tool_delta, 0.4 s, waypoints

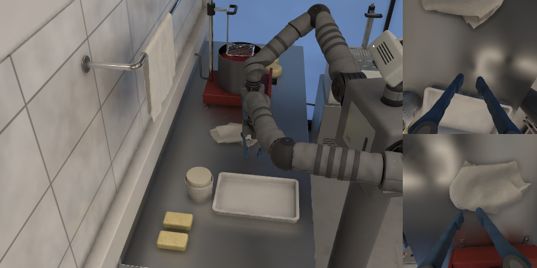R 208 1092 1585, -1 100 0, -100 -1 6, 33. L 192 1092 1313, 0 100 2, 100 0 -6, 32. Camera 1168, -1 60 80, 100 2 0

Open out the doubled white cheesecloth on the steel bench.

R517580491500500549500 L500500500
